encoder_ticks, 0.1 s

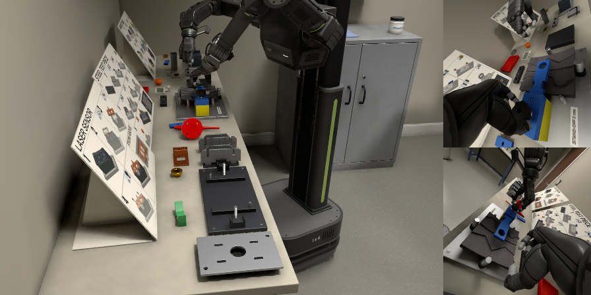R joints 115 85 -118 129 100 -51 -18, 398 -246 136, 0 -1 -100, 53 84 -1, 20, tips 13 17 90, 14 62 92, 5 37 62, -8 34 56, -18 33 50. L joints 129 9 -145 113 62 -4 68, 456 -21 104, -1 -1 -100, -49 87 0, 24, tips 14 -14 105, 12 -64 105, 5 -37 58, -8 -34 54, -18 -33 48. Torso joints 681. Base. Camera 1083 1339 644, -41 -78 -47, -89 47 0
3361,3010,705,3517,3190,1469,1847,20,13,17,90,14,62,92,5,37,62,-8,34,56,-18,33,50,3521,2155,397,3339,2749,2001,2817,24,14,-14,105,12,-64,105,5,-37,58,-8,-34,54,-18,-33,48,681,0,0,2048

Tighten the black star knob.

3361,3010,705,3517,3190,1469,1847,20,13,17,90,14,62,92,5,37,62,-8,34,56,-17,33,50,3520,2156,398,3339,2748,2000,2816,6,12,-26,103,14,-52,104,5,-37,58,-8,-34,54,-17,-33,47,681,0,0,2048
